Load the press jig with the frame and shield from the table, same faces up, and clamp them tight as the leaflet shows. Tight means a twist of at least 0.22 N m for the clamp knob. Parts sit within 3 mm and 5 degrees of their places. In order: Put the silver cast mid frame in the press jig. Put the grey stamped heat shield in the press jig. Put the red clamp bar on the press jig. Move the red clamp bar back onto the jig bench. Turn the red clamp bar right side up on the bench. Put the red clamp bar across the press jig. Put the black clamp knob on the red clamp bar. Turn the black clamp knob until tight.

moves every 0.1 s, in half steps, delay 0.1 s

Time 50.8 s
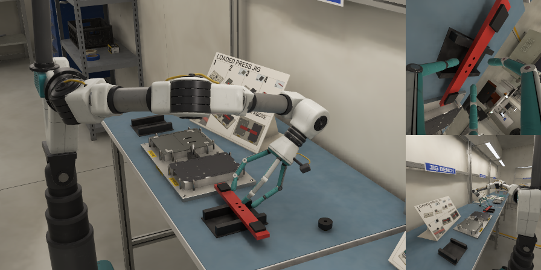C524 R525692578434571475433430475070t500458699i536521700m465521699e490610565

R477526494
R473520493
R471514492
R470506490
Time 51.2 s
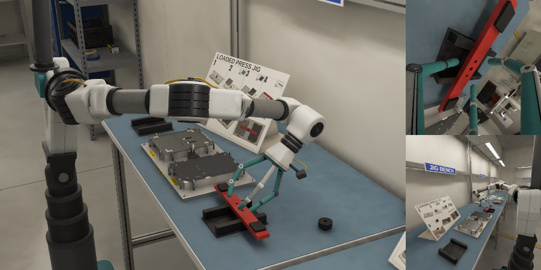C524 R522696577434571475434430475070t500458699i536521700m465521699e489612562

R471500490
R477492494
R485486496
R490480499
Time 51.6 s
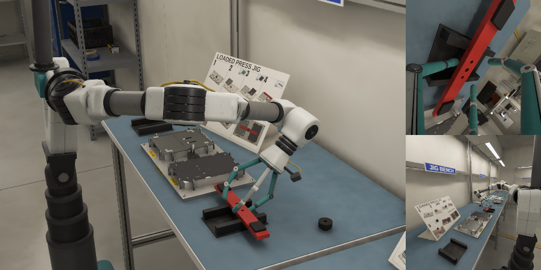C524 R519696576435571475433430475070t500458699i536521700m465521699e487612558

R494476500
R494474500
R492474500501500496500t500502500e495488495
R494480500t500503500
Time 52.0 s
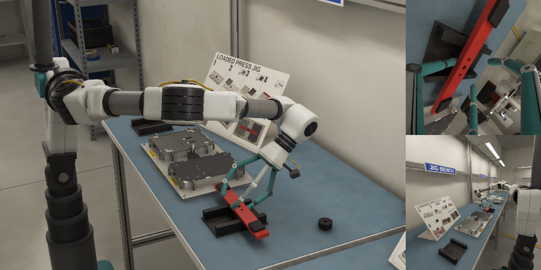C524 R518693575435571475433430475071t500457700i536521700m465521699e486611557

R494486500
Rt500503500
hold
hold
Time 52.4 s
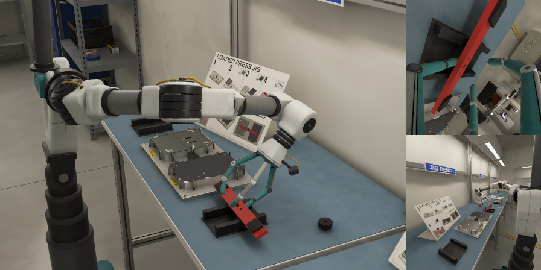C524 R518692575435572475432431474070t500458700i536521700m465521699e485609556

R494492500501500498500t500503499
R490488497501500496500
R483484495505500489500
R477482494507500483500
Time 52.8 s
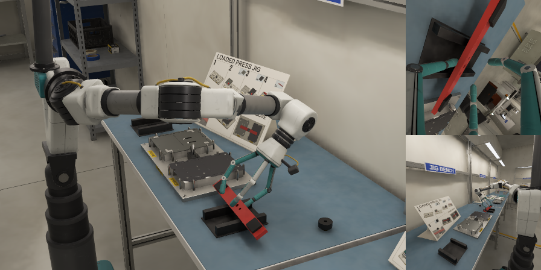C524 R518691575437573476431432474069t500459699i536521700m465521699e484609554

R473480491510502476500
R470482490512500472500
R468486489513500468500t500501500
R464488488513500466500
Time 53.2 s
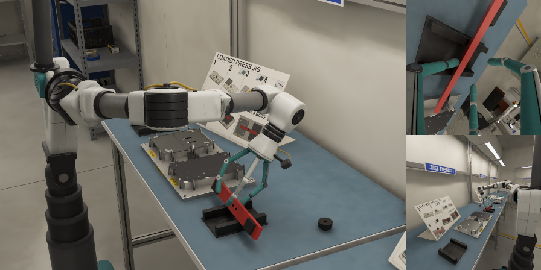C524 R515689574447583480423444470068t500461699i536521700m465521699e474610542

R460492487514500464500t500499501
R459496489515500460500t500498501
R459500489517500459500
R461500490518500457500t500499500
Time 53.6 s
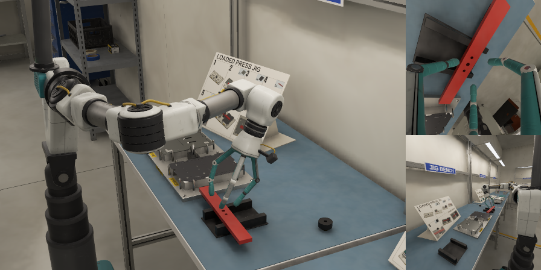C524 R510689572465593487413463467069t500459700i536521700m465521699e460619529

R467494491518502457500
R475490493516502457500
R484484498516502457500
R490484499515500460500
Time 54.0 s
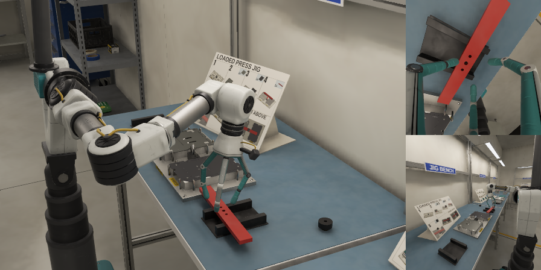C524 R508689571487599495407487465070t500458700i536521700m465521699e444632520

R494486500512500470500
hold
hold
hold
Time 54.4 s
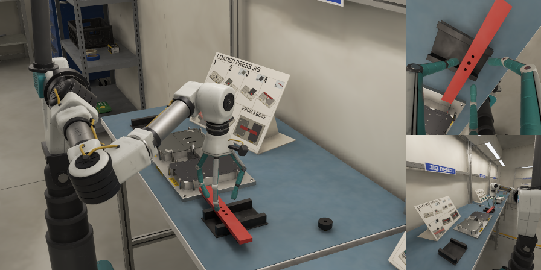C524 R508688572500600501406501465070t500458700i536521700m465521699e437639518

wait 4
R499498502
hold
hold
R498498501
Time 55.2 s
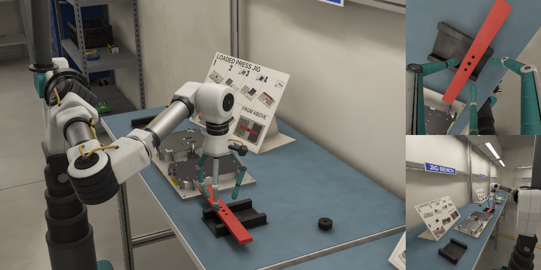C524 R508688572500600501406501465070t500458700i536521700m465521699e437639518

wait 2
R500518500500496500500t500502500i498499500m502499500e491492496
R502538501498494499500t500509498i489493498m510494498
R502554501t500502500i498499500m502499500
R501552502t500506499i493496499m506496499
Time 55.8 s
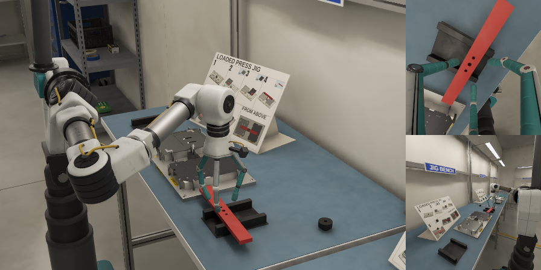C524 R509691571500600500407500463057t500464699i530517699m470517698e436637518

R499540502t500514498i484491496m516491497
R498524501t500504500i498499500m502499500
R498514501500500500500t500505499i493496499m507496499
R496512501t500497501i502499502m498500502
